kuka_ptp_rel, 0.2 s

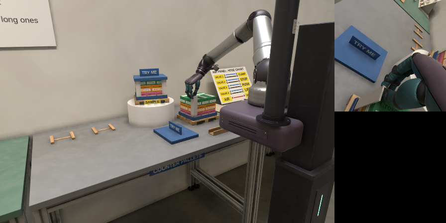R joints 42 55 40 79 8 62 -107, 570 -45 997, 3 4 -100, 4 100 4, 0, tips 15 40 124, 24 53 125, 6 54 126, -10 43 56, -22 42 51. Torso joints 758. Base. Camera -390 695 1275, 82 -48 -29, -51 -86 -3

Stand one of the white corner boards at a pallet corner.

PTP_REL {A1 -0.05, A2 0.14, A3 -0.05, A4 -0.23, A5 -0.05, A6 0.10, A7 -0.02}
